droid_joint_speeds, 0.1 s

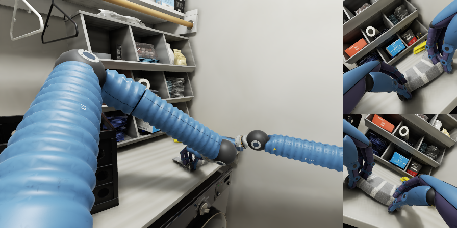R joints 87 42 -88 100 -103 25 -151, 808 -23 27, 14 49 -86, 72 54 43, 16, tips 15 24 145, 24 55 143, 6 56 141, -10 58 138. L joints 119 21 -125 115 52 -94 139, 728 76 29, 43 13 -89, -67 -61 -42, 17, tips 14 -22 145, 24 -54 142, 7 -54 142, -11 -60 139. Torso joints 460. Camera 26 176 432, 97 1 -24, 2 -100 5

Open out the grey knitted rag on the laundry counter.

[0.00, 0.00, 0.00, 0.01, -0.01, 0.00, 0.01, 0.61, 0.001, -0.012, -0.006, 0.001, 0.030, -0.007, 0.000, 0.039, -0.004, 0.000, 0.000, 0.000, 0.00, 0.00, 0.00, 0.01, 0.00, 0.00, 0.00, 0.62, 0.002, 0.011, 0.000, -0.011, -0.026, -0.002, -0.003, -0.047, -0.001, -0.004, -0.027, 0.002, 0.000]
